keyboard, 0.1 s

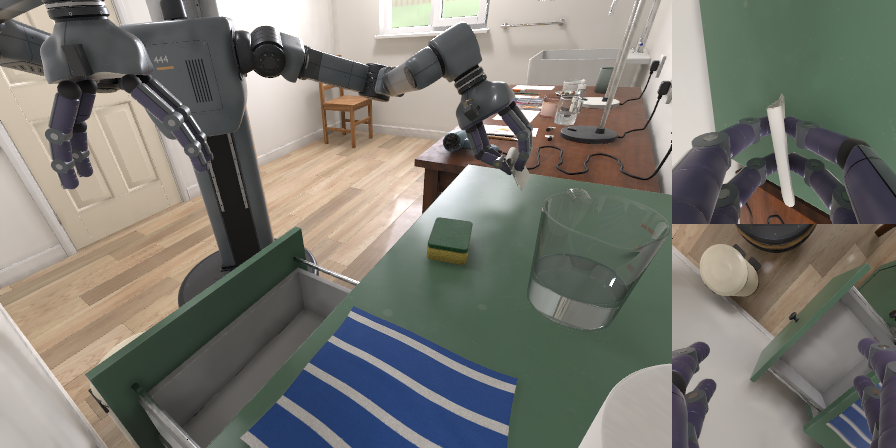R -296 153 458, 0 100 0, 99 0 16, 151, tips 22 -87 176, 22 87 176, -22 87 176, -22 -87 176. L 357 283 676, 46 82 -34, -66 57 49, 0, tips 22 6 176, 22 -13 178, -22 -8 177, -22 11 177. Camera 1160, -4 52 86, 100 8 0

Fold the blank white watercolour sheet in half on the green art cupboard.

L> a1 f1 w1 k3 l4
